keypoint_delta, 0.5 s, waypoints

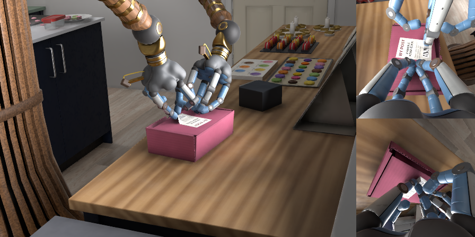R -34 503 1457, 22 94 26, 60 -34 73, 0, tips 0 -8 182, 34 0 132, 0 8 178, -34 0 133. L 42 512 1511, -38 70 -60, -86 -50 -4, 7, tips 0 14 179, 14 1 179, 0 -12 178, -13 0 178. Base. Camera 1411, -2 34 94, 100 5 0

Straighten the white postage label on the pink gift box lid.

R494499490510496512514489518t500508496i500500500m500490494r500500500 L500505500487493500511507501t500500500i500500500m495486506r492494503 B500500500
